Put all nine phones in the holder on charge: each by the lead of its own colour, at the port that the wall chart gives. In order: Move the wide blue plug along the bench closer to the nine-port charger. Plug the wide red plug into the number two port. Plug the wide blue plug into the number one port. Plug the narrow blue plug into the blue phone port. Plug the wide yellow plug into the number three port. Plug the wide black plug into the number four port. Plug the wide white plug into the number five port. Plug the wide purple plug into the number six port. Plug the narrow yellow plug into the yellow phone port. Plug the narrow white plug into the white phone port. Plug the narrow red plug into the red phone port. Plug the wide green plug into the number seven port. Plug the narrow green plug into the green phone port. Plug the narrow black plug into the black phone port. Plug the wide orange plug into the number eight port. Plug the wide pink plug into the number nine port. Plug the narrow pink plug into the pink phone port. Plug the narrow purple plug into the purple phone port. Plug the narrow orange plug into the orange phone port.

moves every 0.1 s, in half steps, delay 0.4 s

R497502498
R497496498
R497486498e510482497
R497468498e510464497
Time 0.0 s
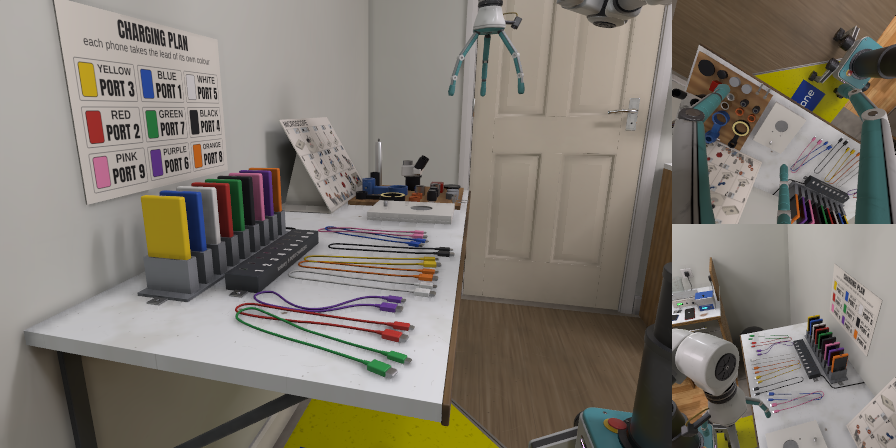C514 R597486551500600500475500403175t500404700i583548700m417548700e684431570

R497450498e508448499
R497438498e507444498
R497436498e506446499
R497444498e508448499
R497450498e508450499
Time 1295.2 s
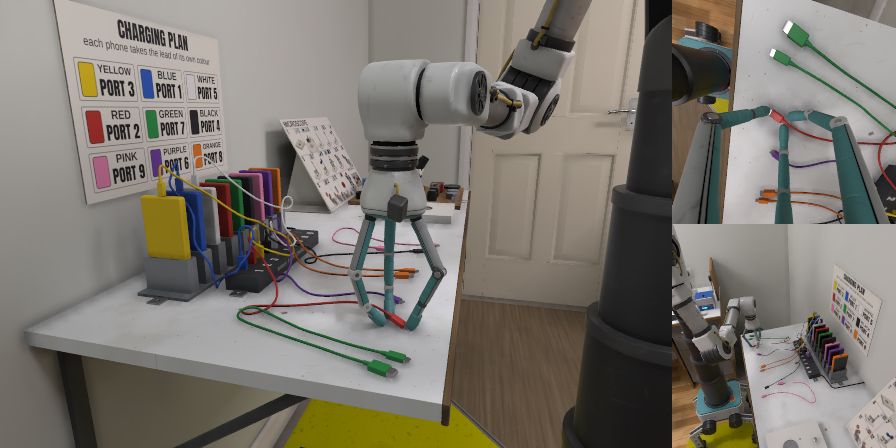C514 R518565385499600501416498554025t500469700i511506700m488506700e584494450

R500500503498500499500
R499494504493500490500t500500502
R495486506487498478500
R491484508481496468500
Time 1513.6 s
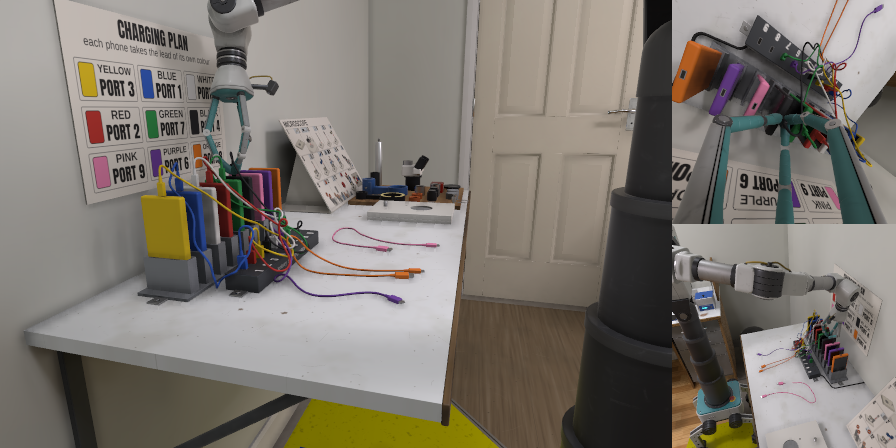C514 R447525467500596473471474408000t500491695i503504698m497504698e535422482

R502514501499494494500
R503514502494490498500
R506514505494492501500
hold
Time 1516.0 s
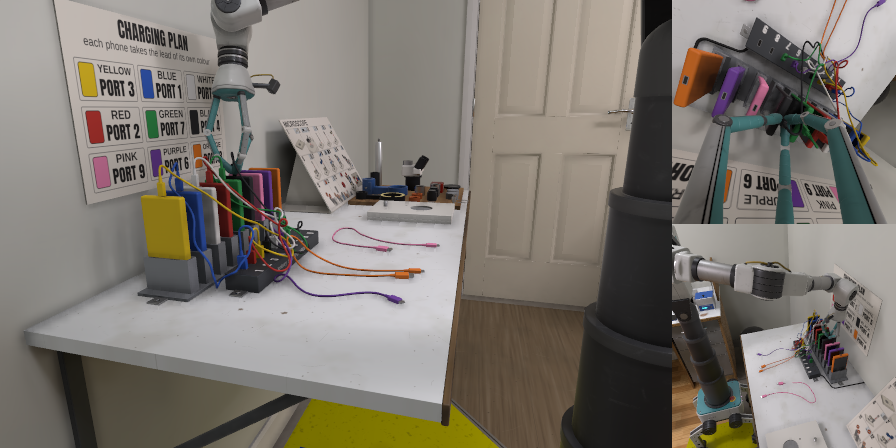C514 R447524467500597476469477408000t500491695i503504699m497504698e536421483

R504512501498494499500
R504516501497492498500
R506520502497492498500
R506520502497498500500
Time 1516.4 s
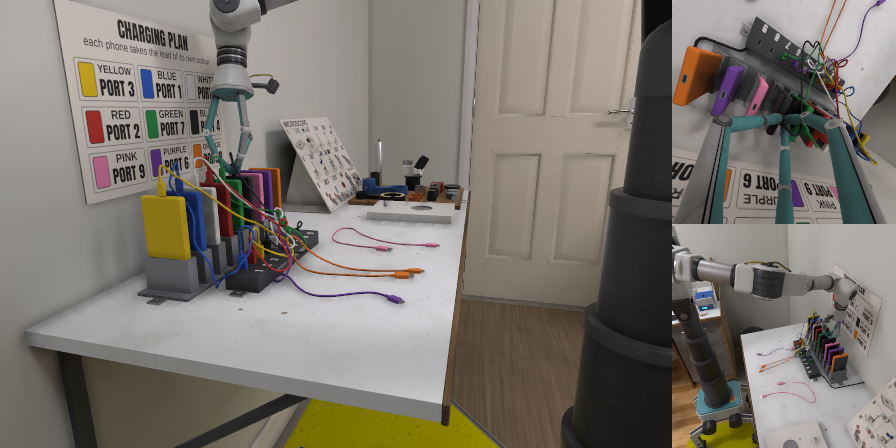C514 R447524467500597476470477408000t500491695i503504699m497504698e535421482

R508518503498504503500e501506498
R508518503502510504500e508496506
R507516500506514505500
R507516498509512502500t500531486
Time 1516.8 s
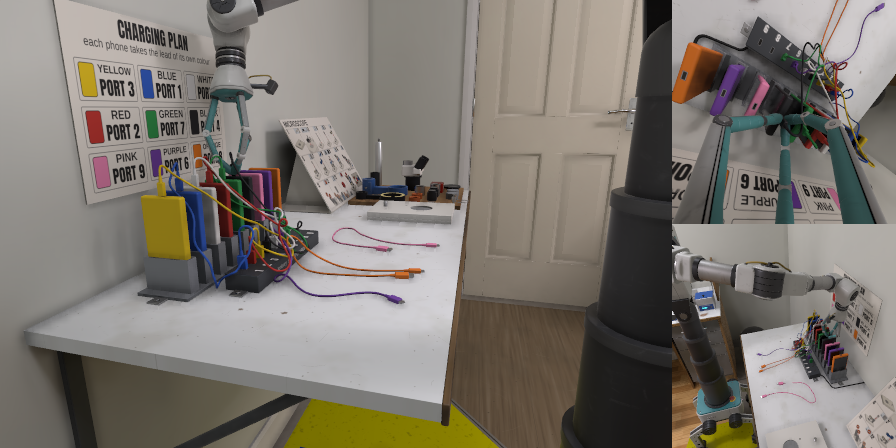C514 R447525467502597474473475407000t500491695i503504699m497504698e534423480

R504512498507510498500
R503512500502502497500
R503512500498496496500
R503512502497492498500
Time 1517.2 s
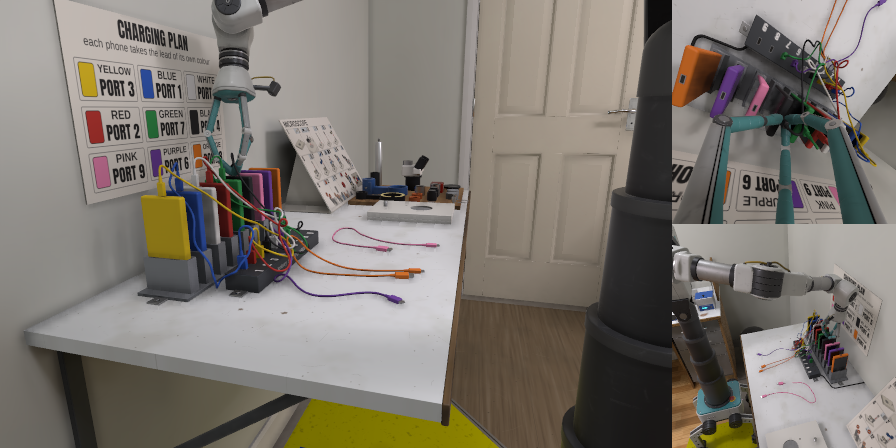C514 R447526467498597476468476408000t500492695i503504699m497505698e536421483

R506512502496492499500
R506512502
hold
hold
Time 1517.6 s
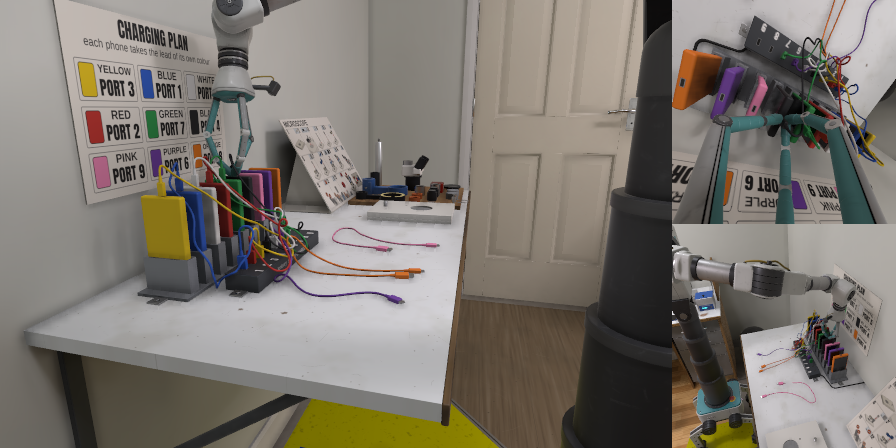C514 R447526467499597477467478408000t500492695i503504699m497504698e535421482

hold
R504514501500498497500
R506516502500496497500
R504518501498494499500
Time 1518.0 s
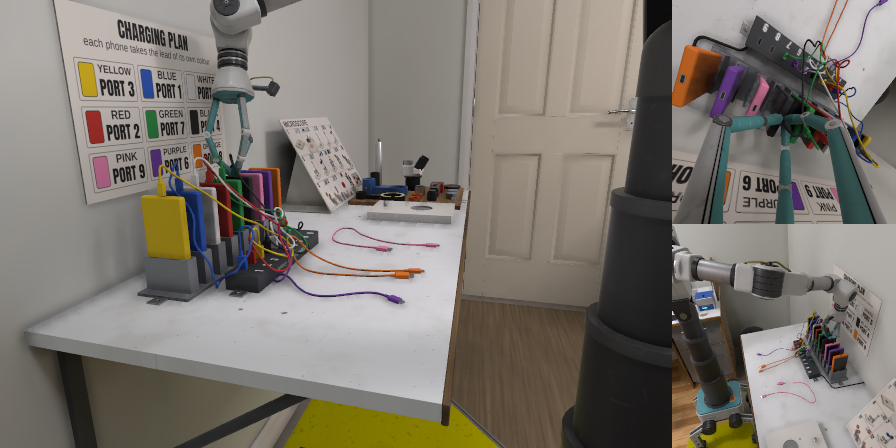C514 R447526467500597476470477408000t500492695i503504699m497504699e535421482

R506520502
R506520502497500500500
R508520503497504500500
R509520502502506501500
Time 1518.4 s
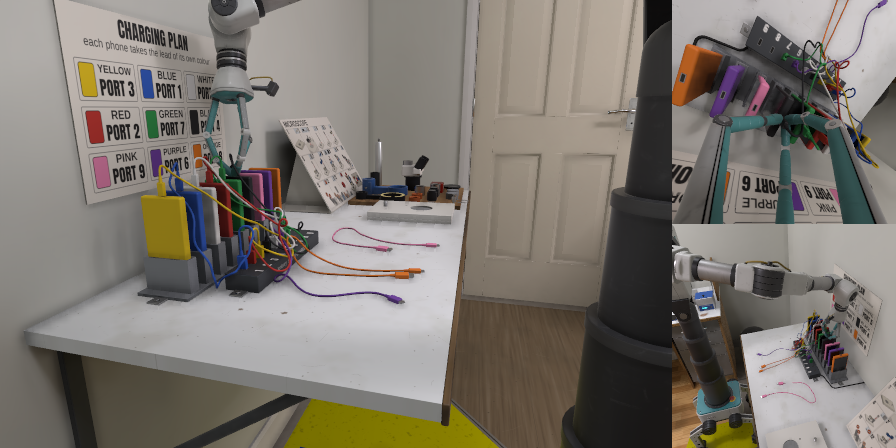C514 R447526467501597475471476407000t500492695i503504699m497505698e534422480

R507520500503508502500
R507520498507508500500
hold
R504520501502502497500
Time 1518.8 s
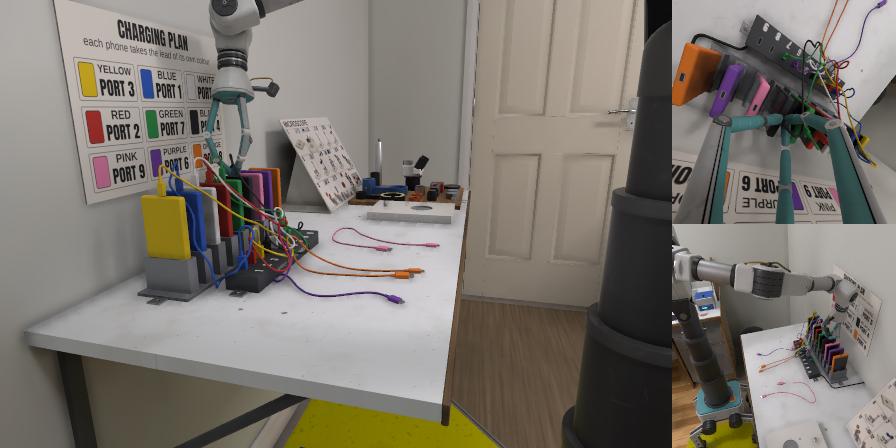C514 R447526467499597475470475408000t500492695i503504699m497505698e535422481

R504520501498496496500
R506520502
R506520502498496499500
hold
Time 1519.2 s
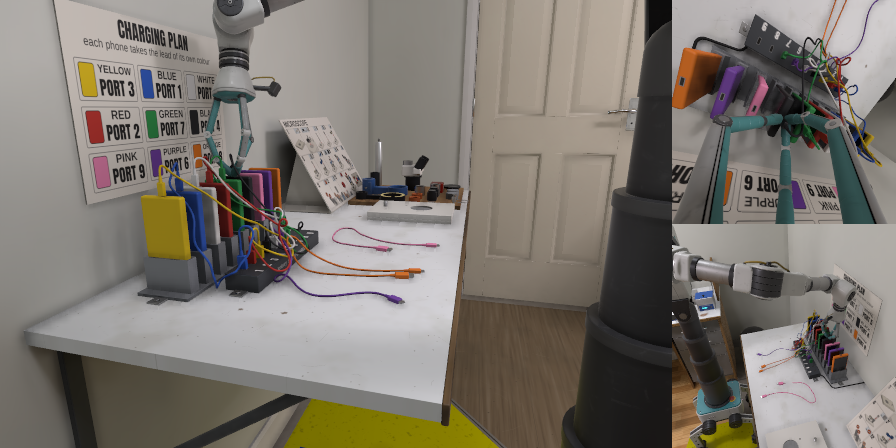C514 R447526467498597477467478408000t500492695i504504699m498505698e535421482

hold
hold
R506516502
R506512502
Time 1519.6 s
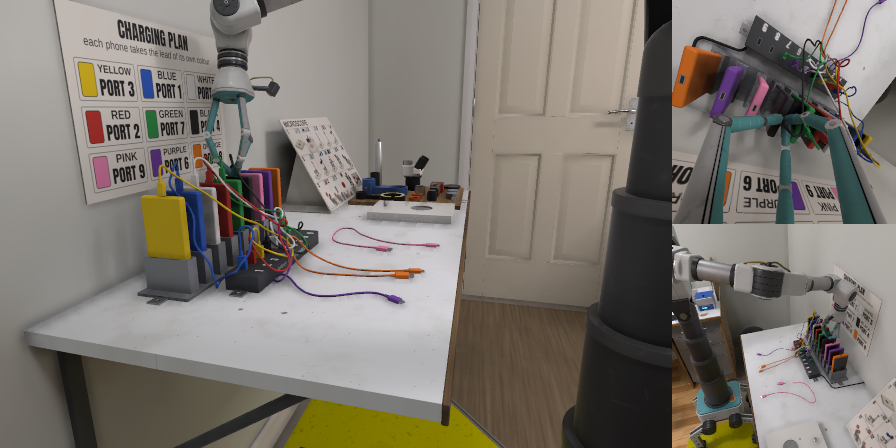C514 R447526467499597476469477408000t500492695i503504699m498505698e535422481

R504508501
R506504499
R506500499
R504496501
R504496501
hold
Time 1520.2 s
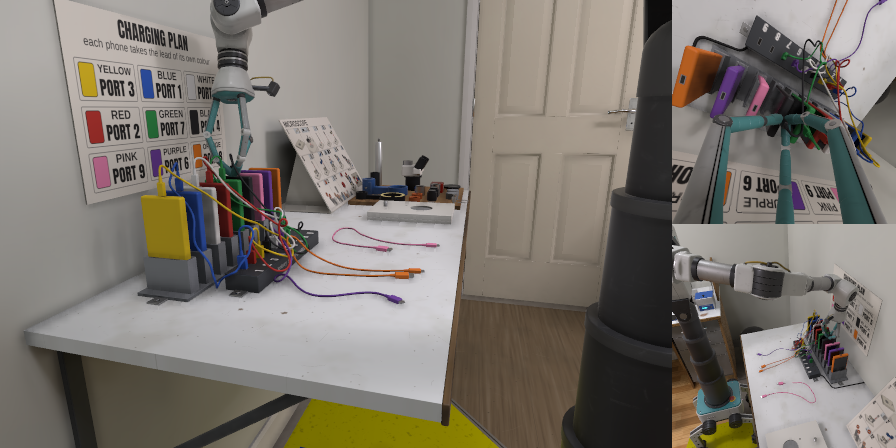C514 R447526467500597476469477408000t500492695i503504699m497504699e535422482

hold
hold
R504500501
R504502501
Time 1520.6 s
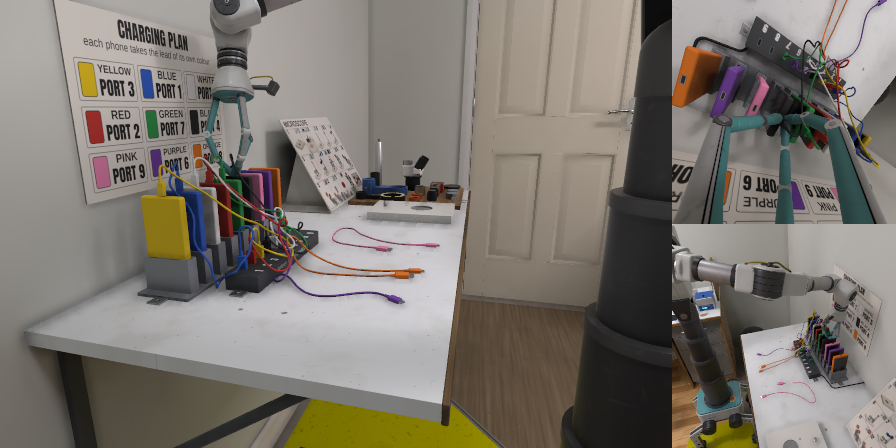C514 R447525467500597476469477408000t500491695i503504699m497504699e535421482

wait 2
Rt500504497i482488489m517488490
Rt500487500i512505501m488505501
Rt500488499
Rt500487500
Rt500497502
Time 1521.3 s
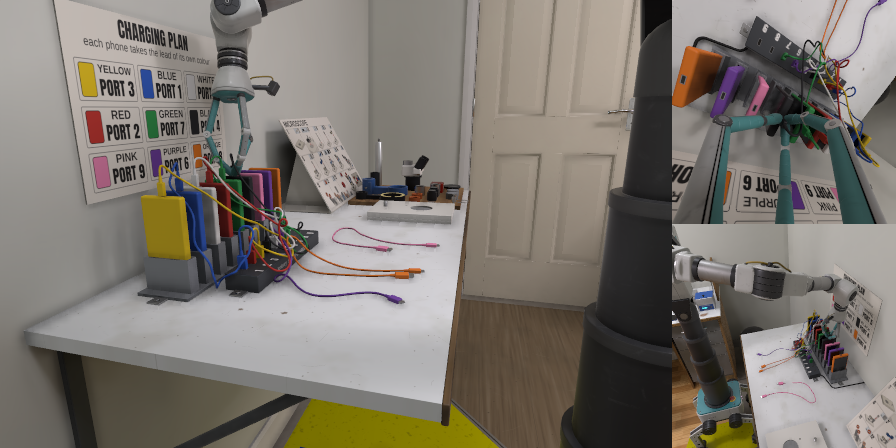C514 R447525467500597476469477408000t500490696i503503699m497503699e535421482

Rt500502503
Rt500504503m499500500
hold
Rt500500501
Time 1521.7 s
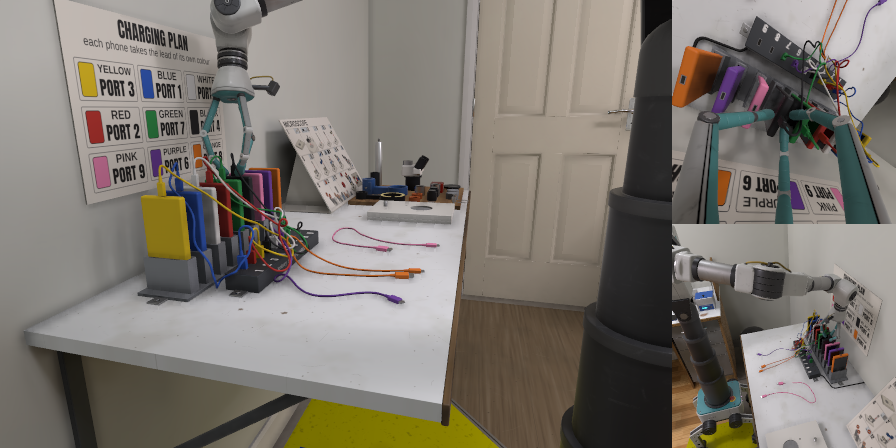C514 R447525467500597476469477408026t500476696i515508700m486509699e535421482

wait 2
R504486501
R504472501
R503456502e496478499
R508450503e494472501
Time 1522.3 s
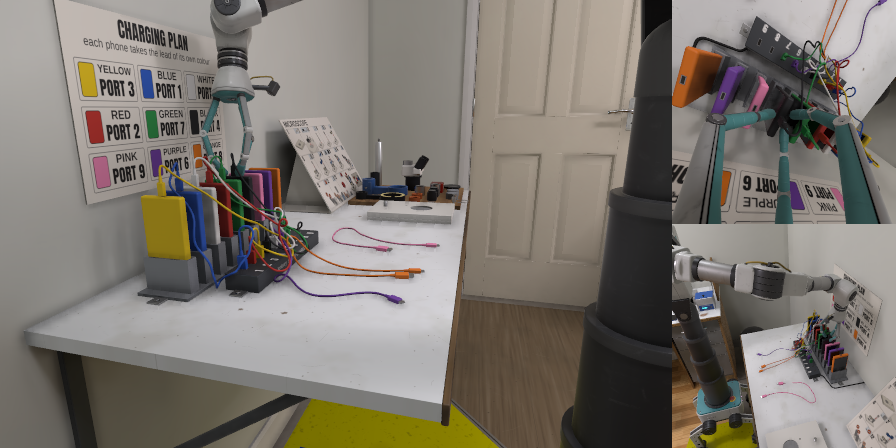C514 R447525467500597476469477408025t500478699i515509700m485509699e535421482

R515436506e504462511
R529422512498502499500
R557416510501508498500
R587420507501516498500
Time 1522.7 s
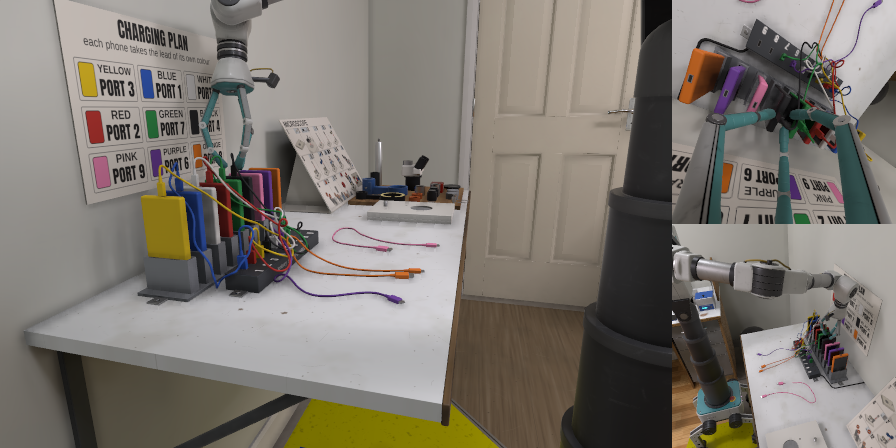C514 R448518467500597476469477408025t500478699i515509700m485509699e537417484

R612440501502526497500e593452569
R620460497504534495500e596460562
R610486490503540492500
R594506488503544492500
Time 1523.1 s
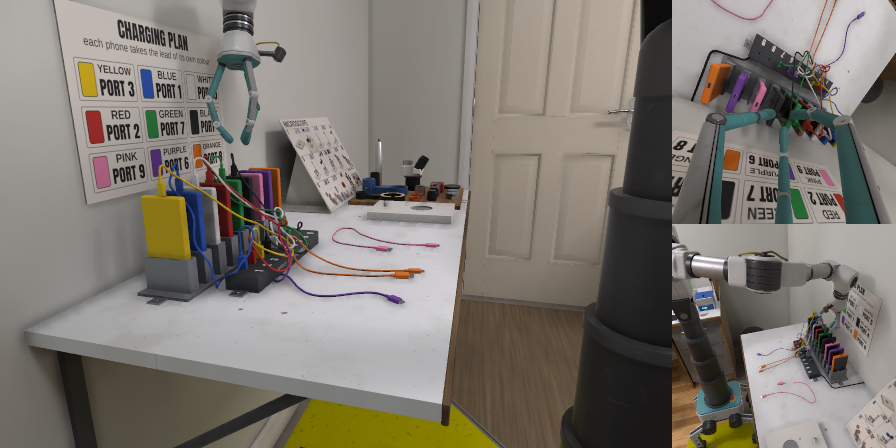C514 R455506468499597477465478409025t500478699i515509700m485509699e546408493

R580524487505546494500
R570534487505546494500
R565540486505546494500
R561542485505548494500
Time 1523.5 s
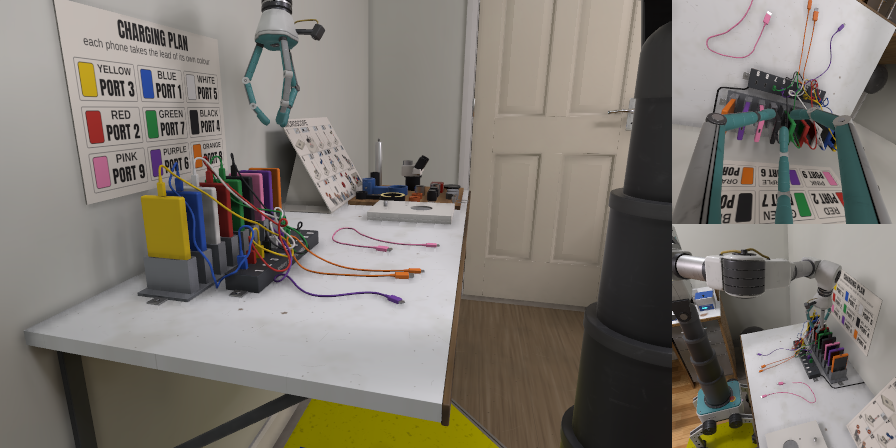C514 R473501468497598480445481418025t500478699i515509700m485509699e563403503

R561546485505548494500e521512508
R558546486505546494500e520508507
R556546485506546495500
R555546486506546495500
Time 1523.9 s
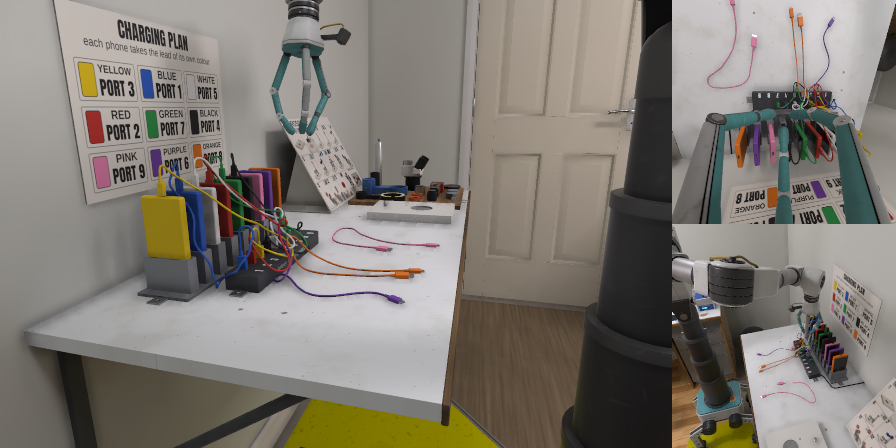C514 R486508465495599485422487439025t500478699i515509700m485509699e571405507

R552550484506546495500
R548558486505546494500
R540568483505548494500
R532574484506548495500
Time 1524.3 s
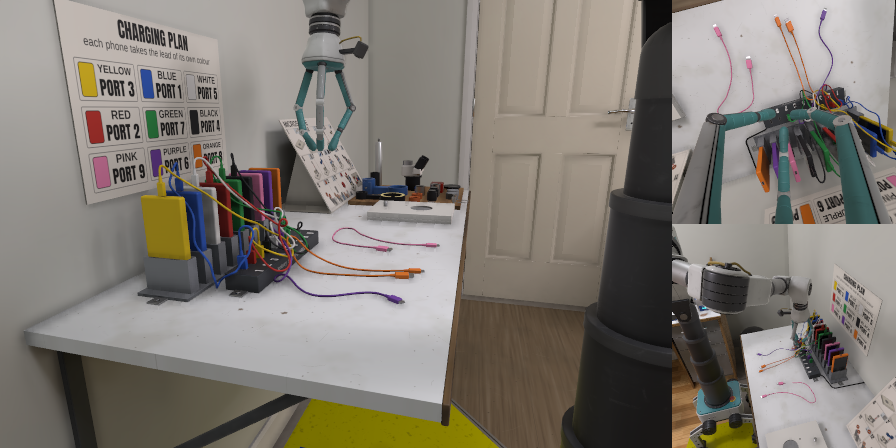C514 R494515463495599489409491459025t500478699i515509700m485509699e576407508

R523584482506546495500
R513592482505544496500e454540481
R506596482505542496500e448546476
R502598484505540496500
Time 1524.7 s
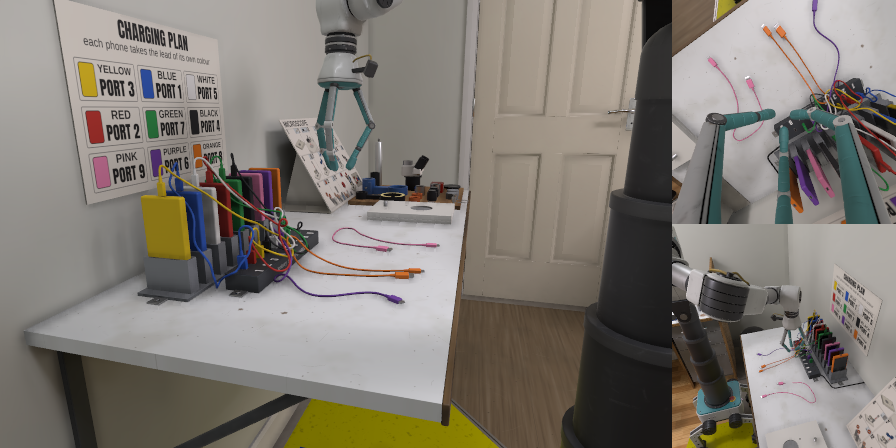C514 R501526461496600494401496486025t500478699i515509700m485509699e576412508

R502598484505540496500
R502592484505536496500
R501564488504526498500
R500534493
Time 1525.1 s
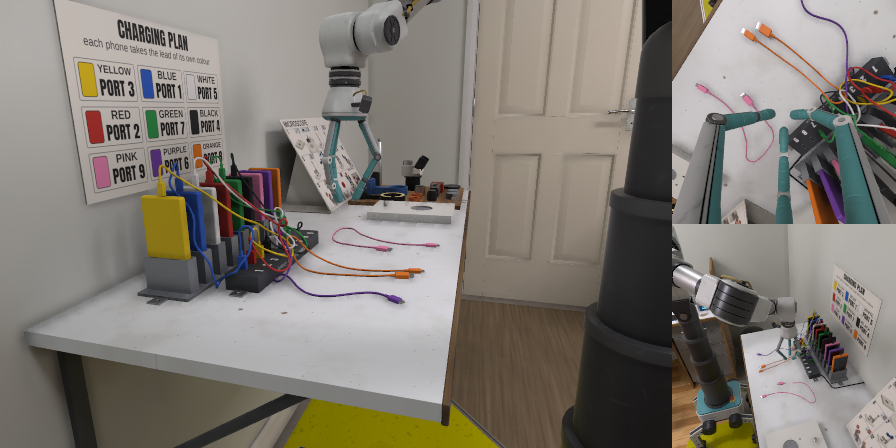C514 R503542458499600498401499512025t500478699i515509700m485509699e568420505

R501510498
hold
hold
hold
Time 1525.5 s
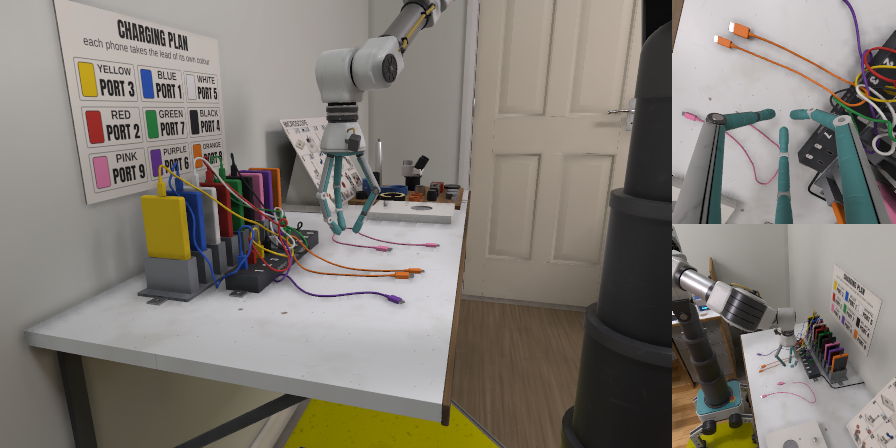C514 R503554457501600501404501529025t500478699i515509700m485509699e563428501

hold
R500502500
hold
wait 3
R528504469497494488500
